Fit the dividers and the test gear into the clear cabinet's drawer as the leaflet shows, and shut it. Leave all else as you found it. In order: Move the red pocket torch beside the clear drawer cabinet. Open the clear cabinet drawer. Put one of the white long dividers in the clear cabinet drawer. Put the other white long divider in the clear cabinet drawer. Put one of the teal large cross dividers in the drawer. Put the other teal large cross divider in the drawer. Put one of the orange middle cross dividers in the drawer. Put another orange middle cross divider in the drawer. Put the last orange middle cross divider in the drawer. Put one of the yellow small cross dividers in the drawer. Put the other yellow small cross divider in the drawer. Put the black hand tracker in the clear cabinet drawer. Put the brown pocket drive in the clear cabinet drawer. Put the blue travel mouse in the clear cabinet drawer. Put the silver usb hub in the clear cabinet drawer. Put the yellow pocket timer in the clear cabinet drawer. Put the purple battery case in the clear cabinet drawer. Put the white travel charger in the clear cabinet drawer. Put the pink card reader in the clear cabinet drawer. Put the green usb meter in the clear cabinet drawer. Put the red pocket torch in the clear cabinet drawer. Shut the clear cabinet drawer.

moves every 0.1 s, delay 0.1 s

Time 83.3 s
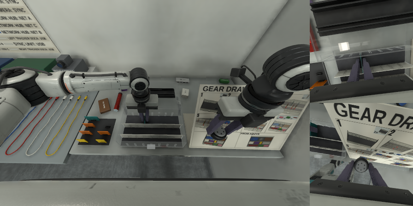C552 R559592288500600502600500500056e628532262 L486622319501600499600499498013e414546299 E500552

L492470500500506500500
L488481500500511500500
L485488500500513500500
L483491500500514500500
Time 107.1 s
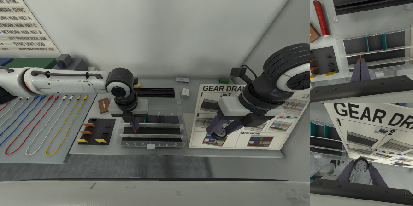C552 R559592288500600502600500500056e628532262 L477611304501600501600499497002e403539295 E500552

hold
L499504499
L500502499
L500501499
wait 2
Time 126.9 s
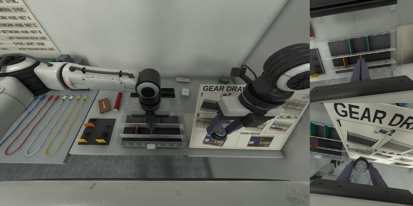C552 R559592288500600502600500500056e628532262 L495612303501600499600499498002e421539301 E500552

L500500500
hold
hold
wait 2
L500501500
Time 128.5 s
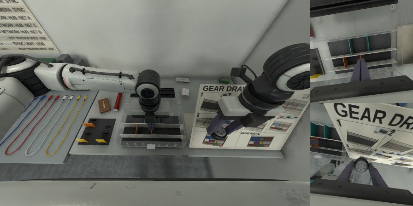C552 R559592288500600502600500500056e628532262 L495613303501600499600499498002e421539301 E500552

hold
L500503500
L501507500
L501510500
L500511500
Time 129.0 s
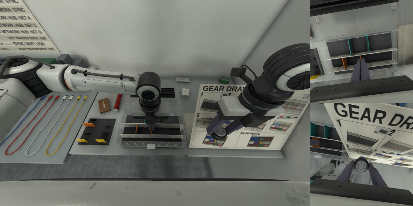C552 R559592288500600502600500500056e628532262 L495615303501600499600499498002e421540301 E500552

L500512500
L500512500
L500509500
L500507500
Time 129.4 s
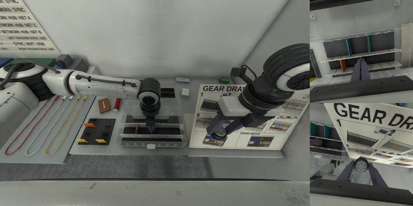C552 R559592288500600502600500500056e628532262 L495620303501600499600499498002e421543301 E500552

L500506500
L500505500
hold
hold
hold
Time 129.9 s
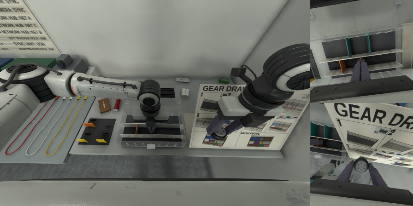C552 R559592288500600502600500500056e628532262 L495621303501600499600499498002e421544301 E500552

L500503499
L500501500500500500514
L500501500500500500511
hold
hold
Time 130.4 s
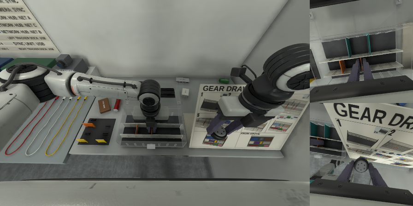C552 R559592288500600502600500500056e628532262 L495621303501600499600499498016e421544301 E500552

hold
hold
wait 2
L498483500e498487501
L496467500500501500504
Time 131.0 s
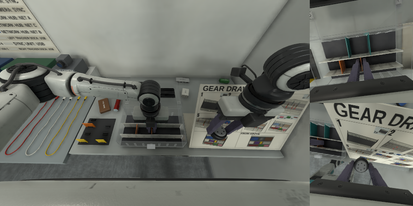C552 R559592288500600502600500500056e628532262 L495621303501600499600499498013e421544301 E500552

L490470501500506500500
L485481502500511500500
L481488503500513500500
L479491503500513500500
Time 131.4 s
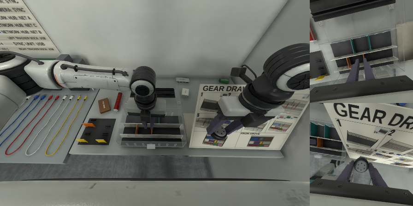C552 R559592288500600502600500500056e628532262 L491610303501600499599499489017e417537300 E500552

L477493502499513501500
L477494502499514501500
L477494503500514500500
L476495504500514500500
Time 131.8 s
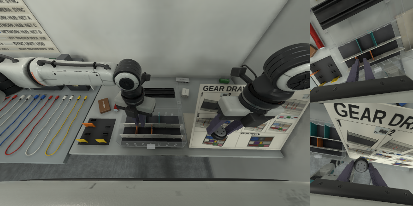C552 R559592288500600502600500500056e628532262 L482606305501600499595499468017e407535297 E500552

L475496503500515500500
L473498503500516501500
L472500503500516501500e477496485
L471501503500517500500
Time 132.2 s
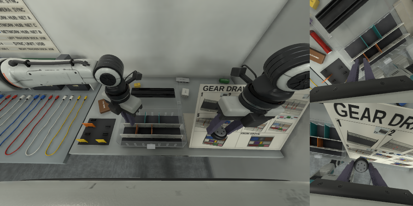C552 R559592288500600502600500500056e628532262 L472604306501600499587499450017e397534291 E500552

L470501503500517500500
L470502502500517501500
L470501503500517501500
L470501503500517500500
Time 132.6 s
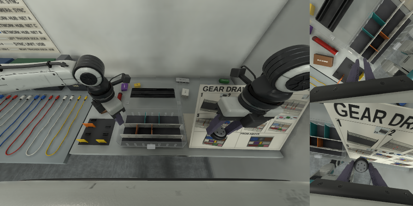C552 R559593288500600502600500500056e628532262 L458605307500600499568499427017e386534283 E500552

L470501502500517500500
L470501503500517501500
L470501503500517501500
L471501503500517500500
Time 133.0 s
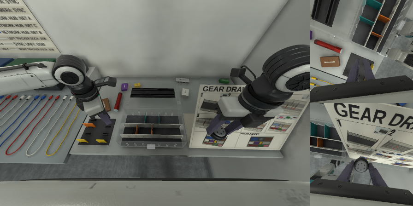C552 R559592288500600502600500500056e628532262 L445606309500600499547499412017e377534273 E500552

L471501503500516500500
L470501503500516501500
L470503503500517501500
L470506502500517500500
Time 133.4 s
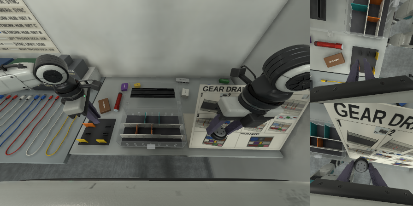C552 R559592288500600502600500500056e628532262 L432606310500600499523499403017e371534264 E500552

L470512501500516500500
L473518500501513500500
L481523500500507501500
L488524500500502501500
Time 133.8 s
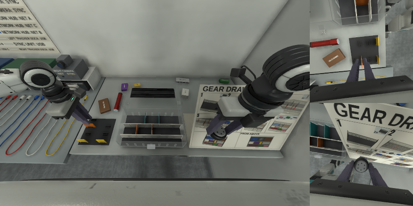C552 R559592288500600502600500500056e628532262 L420611310500600499500499400017e367536255 E500552

L495518500e500501500
L498511500
L500508501
L500509500
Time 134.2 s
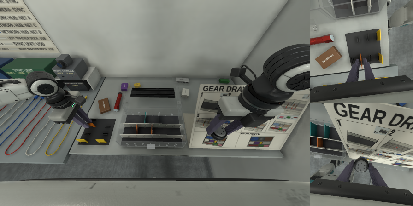C552 R559592288500600502600500500056e628532262 L416619310499600499498499400017e367536254 E500552

L500508500
L501507500
L501504500
L500501500
